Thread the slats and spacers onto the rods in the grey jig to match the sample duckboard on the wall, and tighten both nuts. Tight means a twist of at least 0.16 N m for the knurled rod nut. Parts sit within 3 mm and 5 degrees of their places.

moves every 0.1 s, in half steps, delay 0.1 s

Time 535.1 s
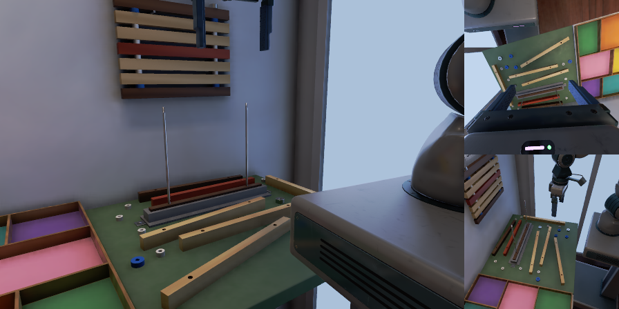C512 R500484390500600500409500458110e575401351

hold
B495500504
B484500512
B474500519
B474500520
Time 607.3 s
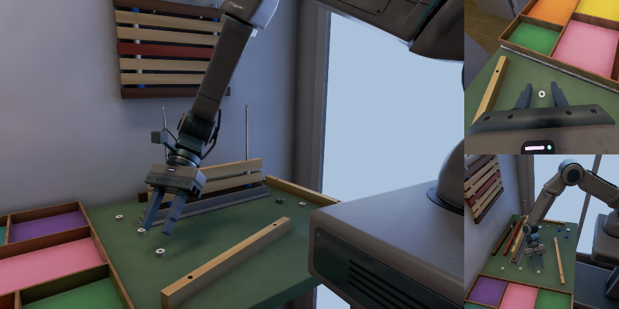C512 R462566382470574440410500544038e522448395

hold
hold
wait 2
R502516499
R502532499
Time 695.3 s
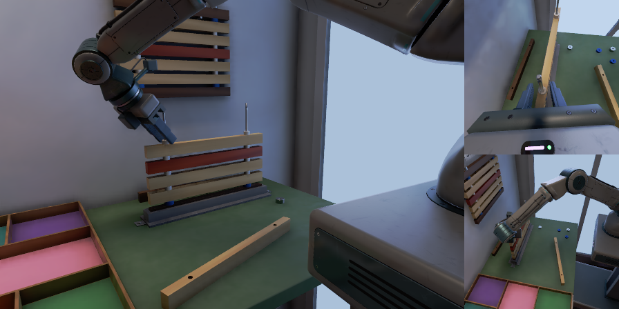C512 R460531433544574550575500434038e511450383

hold
R495494493
R485484482
R474466476
R465446477
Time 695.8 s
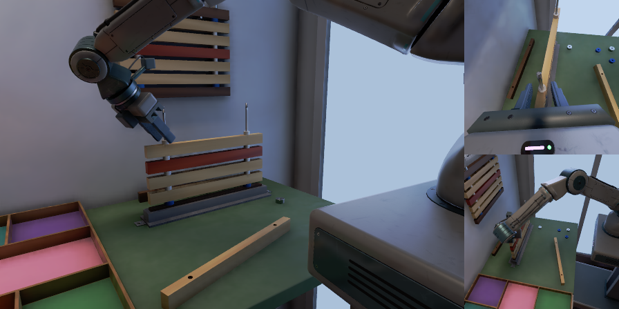C512 R458529430544574550575500434038e510450381

R467428491
R476414516
R489410538501502502500
R505420556501504504500
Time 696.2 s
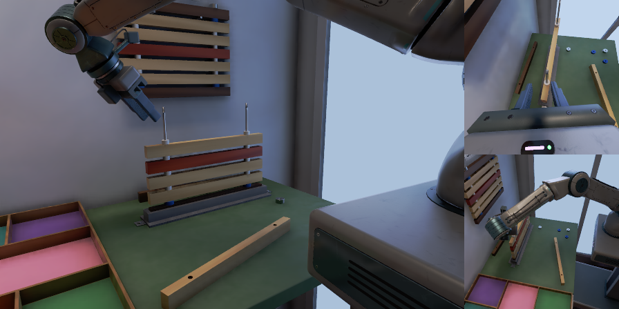C512 R452512431544575550575500434038e509450379

R526446567500506506500
R550480573499508509500e544474543
R566508577500508511500
R572526575501508513500
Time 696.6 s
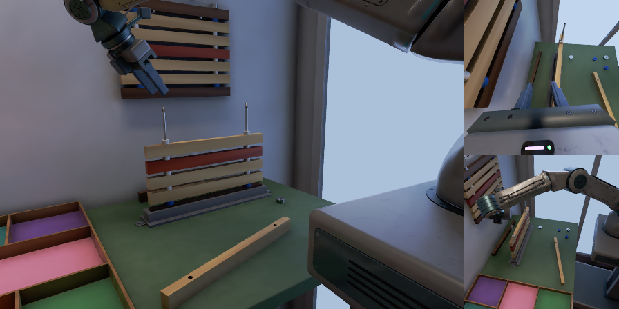C512 R459503445542577547571504430038e517446387

R569536572501510513500
R565544569501510513500
R560556567501510513500
R553566565499510515500
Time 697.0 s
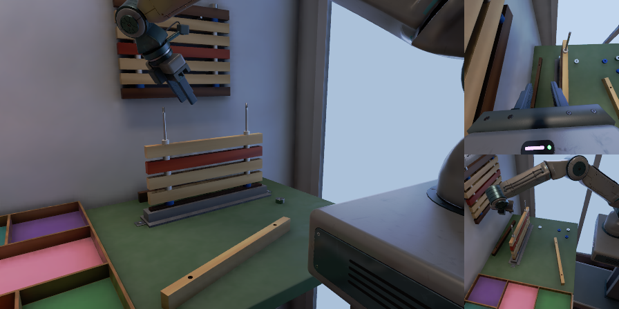C512 R474512461538581545566511425038e527442395

R541578561499510515500
R528586556501510513500
R516594547502508512500
R511596541502508512500
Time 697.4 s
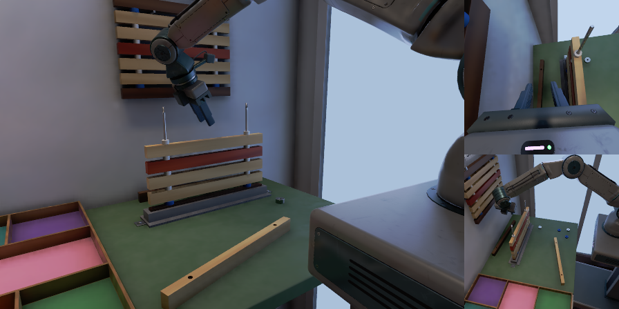C512 R482530474533584542558517420038e530449403

R508596538502508512500
R506596538503508514500e500556534
R506592536502506512500e502558533
R508582531502506510500
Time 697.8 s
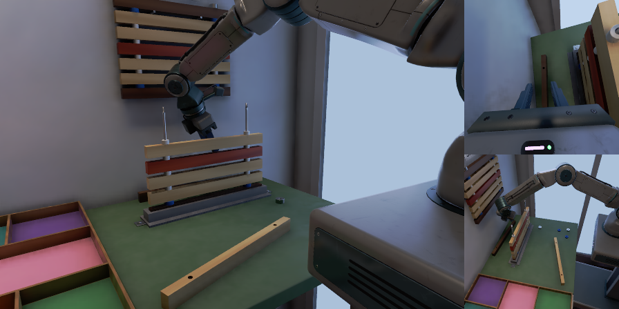C512 R484551482528586542551524417038e529461410

R505564524503504507500
R504542516502504506500
R502524510501502504500
hold
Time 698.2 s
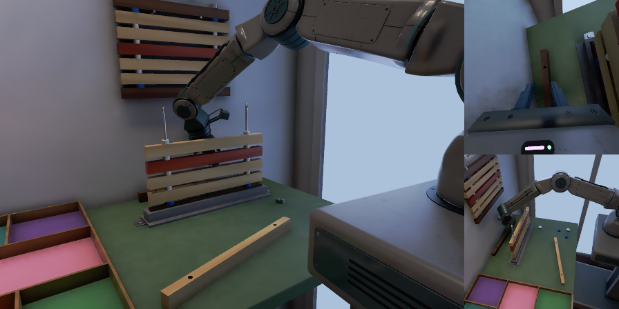C512 R485564487525587542547527416038e529469413

hold
hold
hold
hold
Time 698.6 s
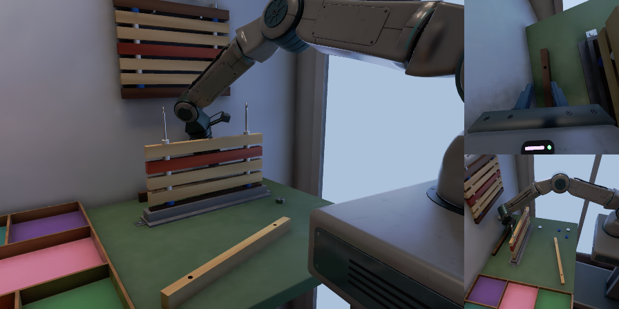C512 R485564487525587542547527416038e529469413

hold
hold
R500500500500500500493
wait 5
R501508497
R501522497
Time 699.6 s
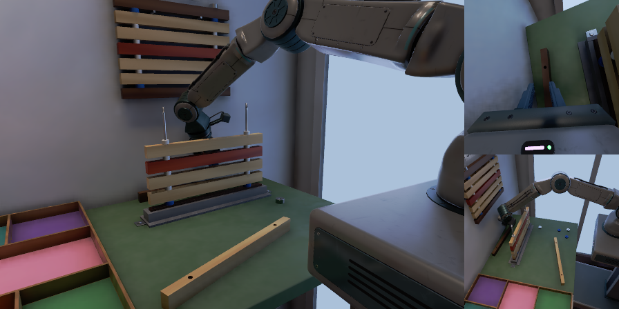C512 R485564487525587542547528416031e528469413

R499532498
R498534501
R500532500
R500526500
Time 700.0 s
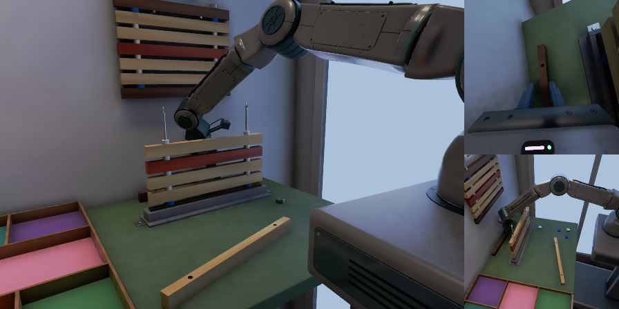C512 R484571487525587542547527416031e527474414

R500518500
R502514499
R502510499
R502506499
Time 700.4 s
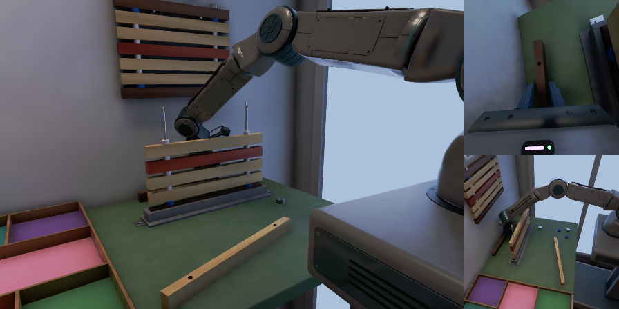C512 R485575487525587542547527416031e527476414

R500504500
hold
hold
hold
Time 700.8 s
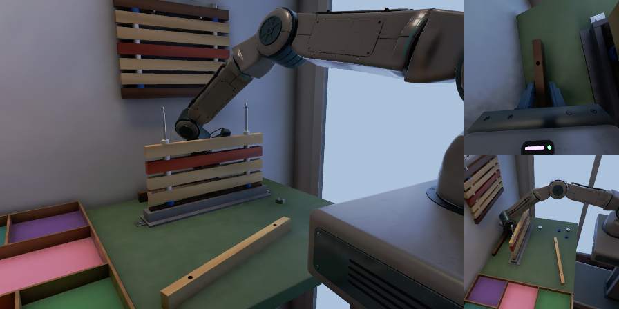C512 R485576487525587542547527416031e526476414

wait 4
R500500500500500500469
hold
hold
hold
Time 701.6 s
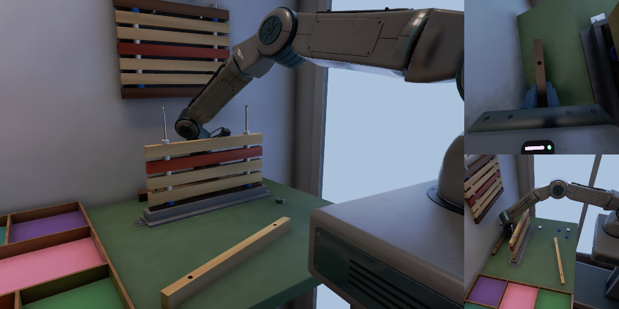C512 R484575487525587543547528416017e526476414

R502490499
R502472499
R503442497
R505414490
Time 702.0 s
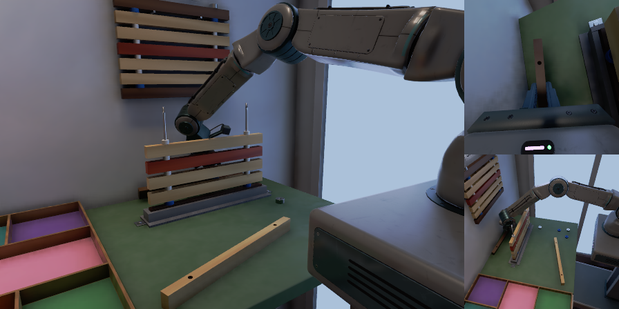C512 R485569486525587543547528416017e527471413

R512398482
R523396472e536408482
R527398464
R524398463
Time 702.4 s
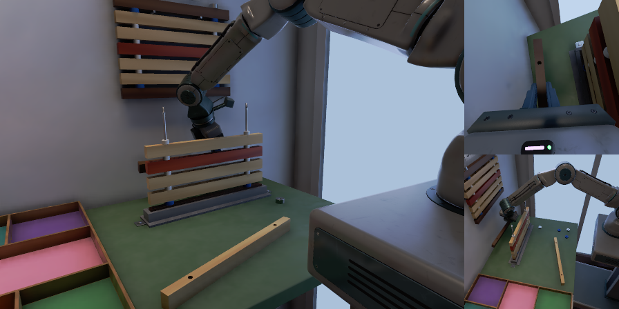C512 R490544480525587543547528416017e534451409

R522400463
R522402462
R524400463
R525398465
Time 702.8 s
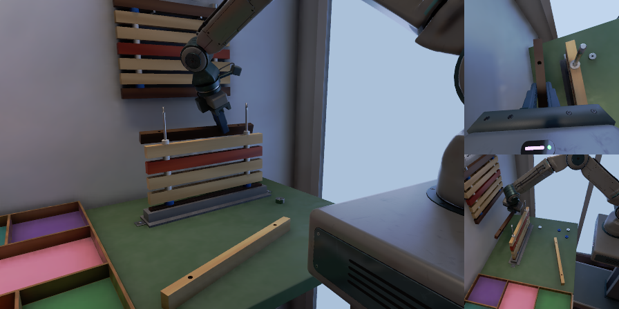C512 R494526473525587543547528416017e542434400

R528400468
R536404467
R554414466496500500500
R576434469492498497500
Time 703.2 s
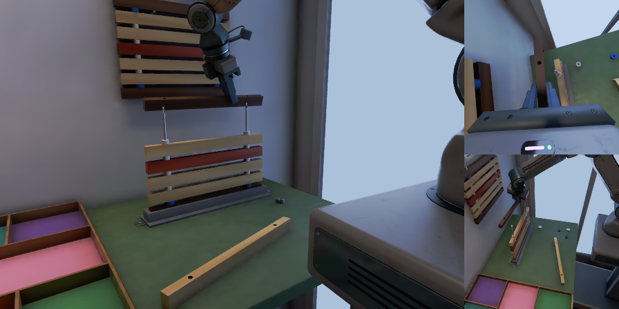C512 R504503464525587541548526416017e552421390

R589462470490498495500
R599492473489498494500
R597520467488496492500
R583542455486496492500
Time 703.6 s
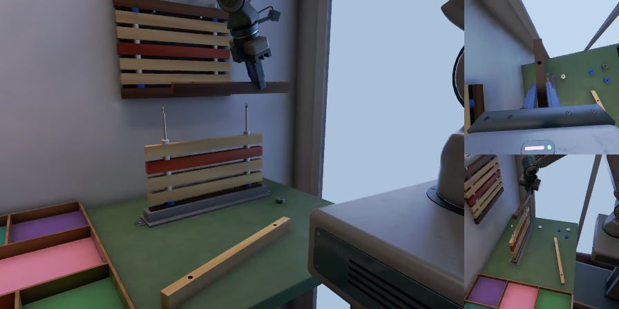C512 R523502458528589536551518416017e563412381

R560560445486498492500
R538572438486498492500e509500501
R522582436488496492500
R512586436489496494500
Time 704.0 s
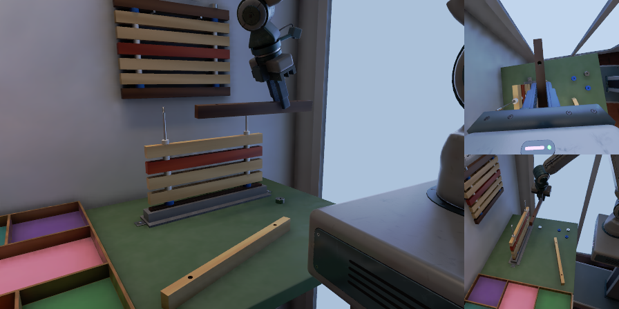C512 R533518445533590529554507416017e565412381

R503592441490498495500
R501598452492498497500
R500604466495498498500
R500606478
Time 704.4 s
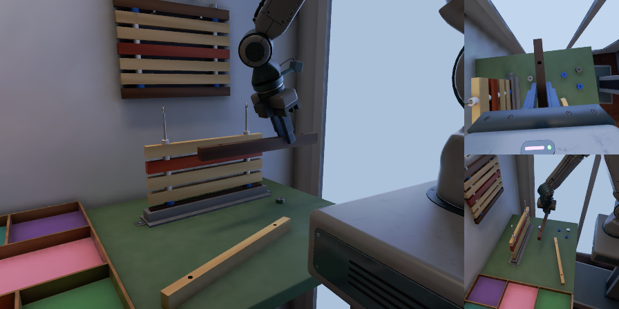C512 R533539435535590524555501417017e558418388

R499606487498500501500
R500604494
R501594497
R498578501
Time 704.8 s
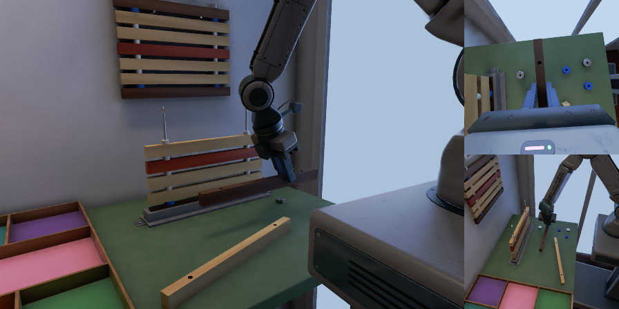C512 R533562433535591523555500417017e548430399

R496560501e473544530
R498546501e482536524
R500538500
R500530500
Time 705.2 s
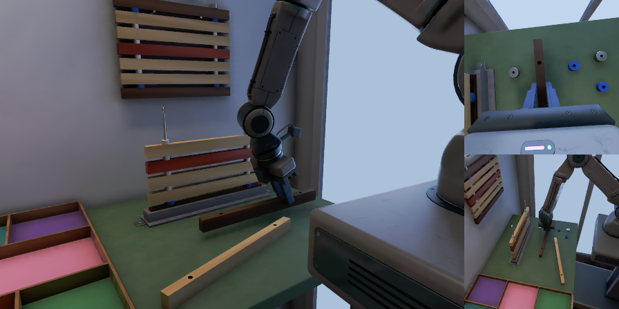C512 R533574433535591523555500416017e543438404

R498520501
hold
hold
R500500500500500500521
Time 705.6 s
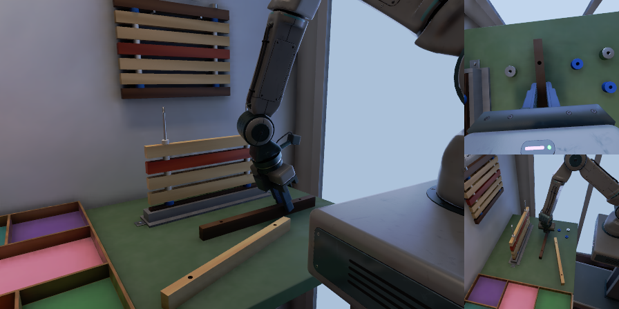C512 R533576433535591524555500417017e541440405

hold
hold
hold
R500496500
R500478500
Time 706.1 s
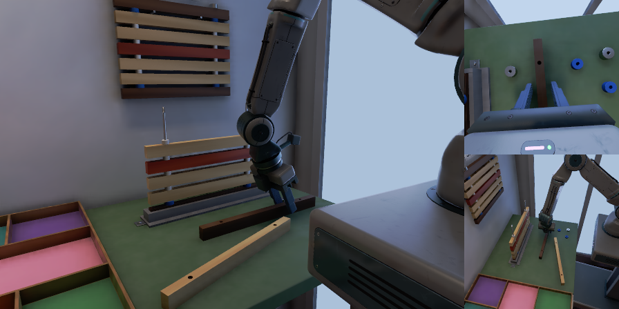C512 R533576433535591523555500417038e541440405

R498460494500498500500
R485456472500494500500
R472462444500488500500
R463478422500484500500
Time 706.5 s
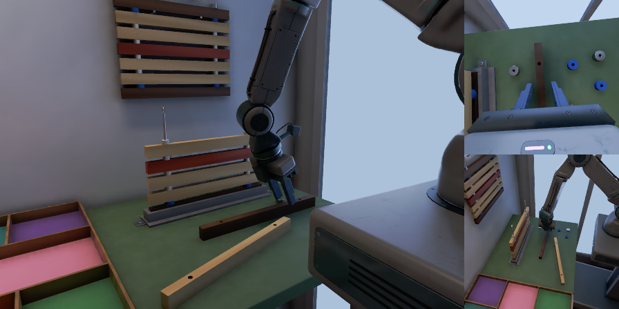C512 R529567427534591525559500419038e542433399

R460492408500482500500
R456496403499482498500
R454494404499480498500
R459496411500482500500
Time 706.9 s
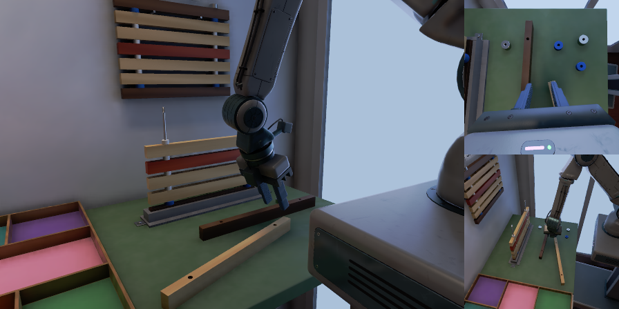C512 R521566410531590529568500427038e534430388

R463498422498486501500
R471500442498490501500
R484500463500492500500
R493500481
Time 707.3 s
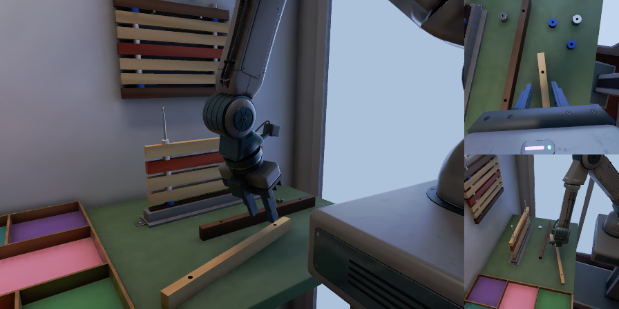C512 R514565395528591532576500435038e529429382

hold
hold
hold
hold
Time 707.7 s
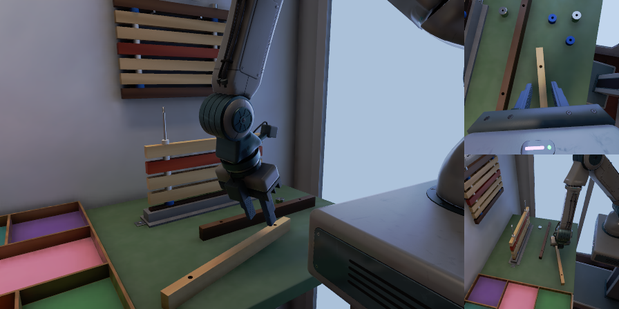C512 R513565393527591532576500435038e529429381

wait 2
R503516501
R503530501e482524515
R500534500
R502532499
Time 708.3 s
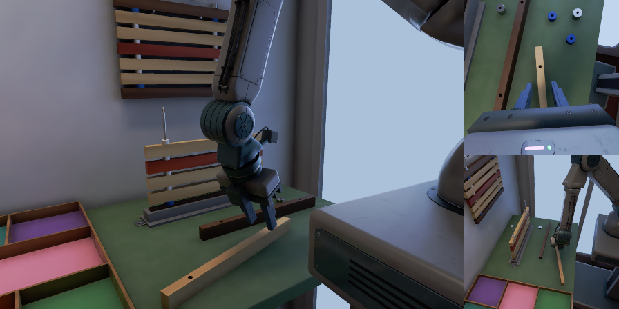C512 R514570394527591532576500435038e526433384

R501528497
R499522498
R500516500
R501512502
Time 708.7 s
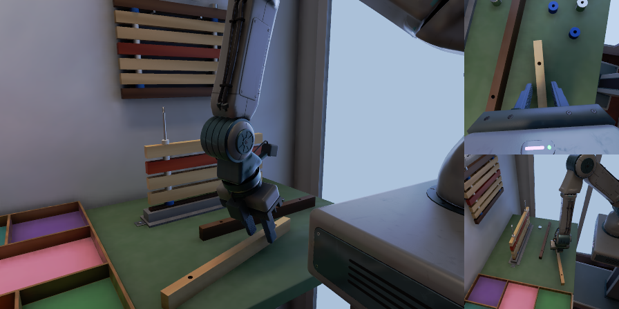C512 R514575393527591532576500435038e522438384

R498508501
R500506500
hold
hold
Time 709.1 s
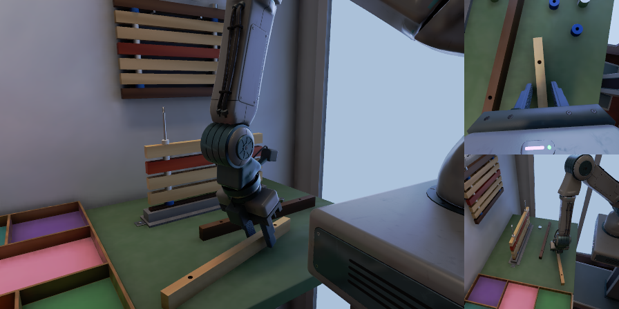C512 R514577393527591532576500435038e521439385

hold
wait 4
R500500500500500500462
hold
hold
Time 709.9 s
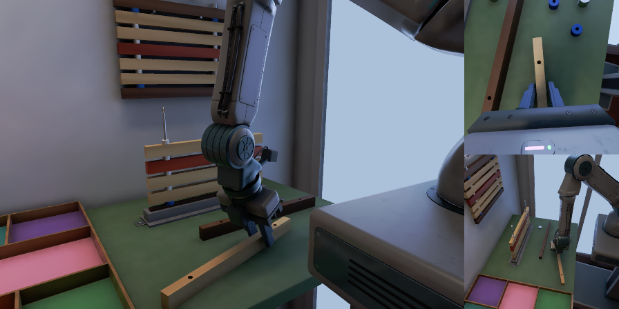C512 R514577393527591532576500435017e521439385

hold
R500488500
R501468502
R500442511500502500500
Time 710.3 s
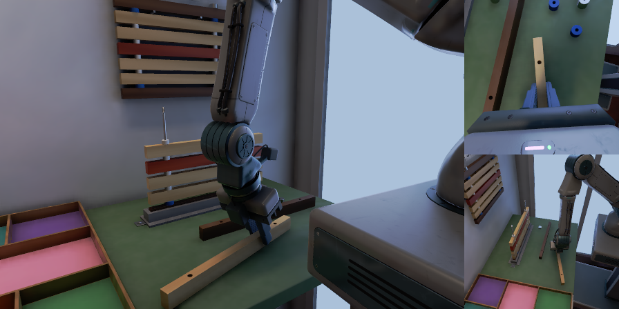C512 R514574394527591533576500435017e523436384

R495420526500504500500
R491412544500506500500
R487416561498508501500
R484420570498508501500
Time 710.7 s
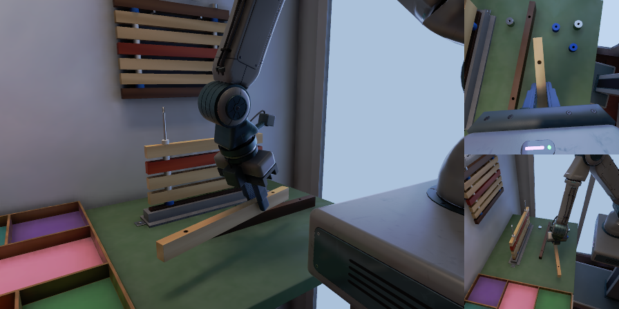C512 R512556402528591531574500432017e537425383

R484422575500510500500
R481422574502510499500
R481424574500508500500
R482426576500508500500
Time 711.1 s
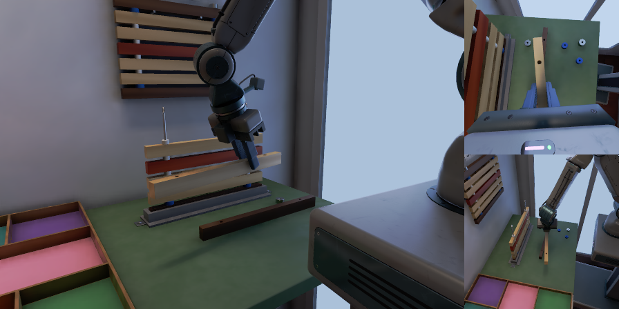C512 R508539418531591529569500427017e546420384

R484428575500510500500
R483428573500510500500
R481428574502510499500
R484428575502508499500
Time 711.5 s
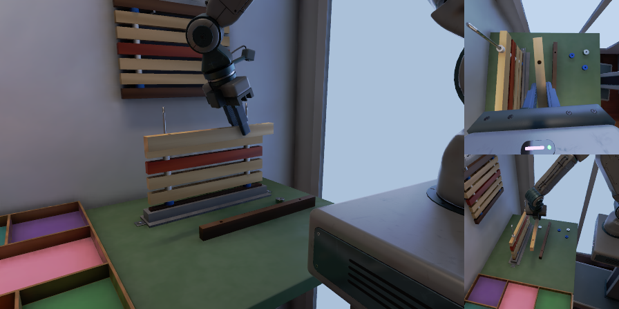C512 R504523435533591527563500423017e550420386

R485428577500508500500
R486428574500510500500
R486432570500508500500
R486448559501506502500
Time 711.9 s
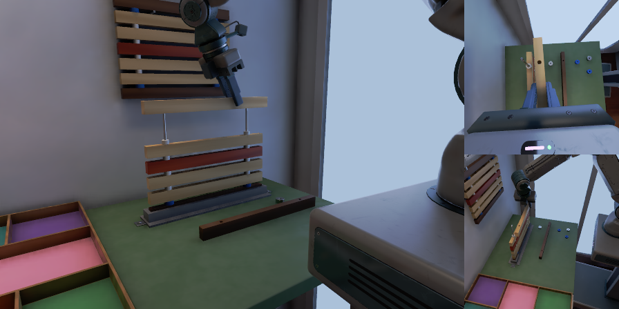C512 R501507451535591524558499419017e549423391

R489470545503506501500
R493494531502504499500e492522523
R494514513
R497520503
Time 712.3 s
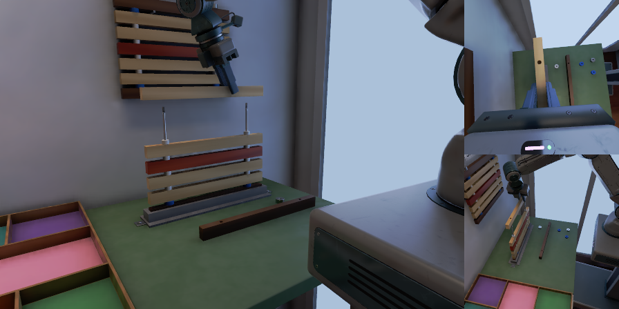C512 R499505458535591523556500417017e547427395

hold
hold
hold
R502502499
R502506499499500503500
